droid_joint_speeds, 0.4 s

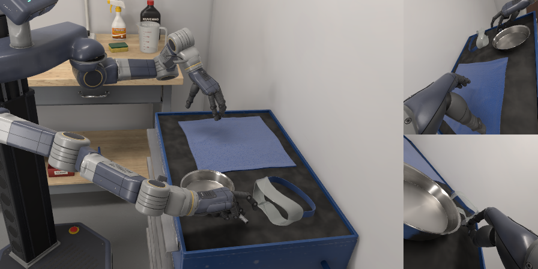R joints -12 86 63 14 1 -52 -84, 804 14 27, 47 34 -82, 42 73 54, 18, tips 20 60 114, 23 76 130, 4 110 125, -9 37 58, -21 38 54. L joints 61 88 -51 97 72 -98 28, 505 310 110, 0 0 -100, -100 0 0, 96, tips 15 12 123, 21 -106 124, 4 -106 125, -13 -107 122, -28 -104 102. Torso joints 491. Camera 1102 -682 740, -43 73 -53, 83 55 8

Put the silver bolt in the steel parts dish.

[-0.05, 0.01, -0.04, 0.09, -0.05, -0.04, 0.10, 0.97, 0.000, 0.000, 0.000, 0.000, 0.000, 0.000, 0.000, 0.000, 0.000, 0.000, 0.000, 0.000, 0.000, 0.000, 0.000, 0.00, 0.00, 0.00, 0.00, 0.00, 0.00, 0.00, 0.00, 0.000, 0.000, 0.000, 0.000, 0.000, 0.000, 0.000, 0.000, 0.000, 0.000, 0.000, 0.000, 0.000, 0.000, 0.000, 0.000]
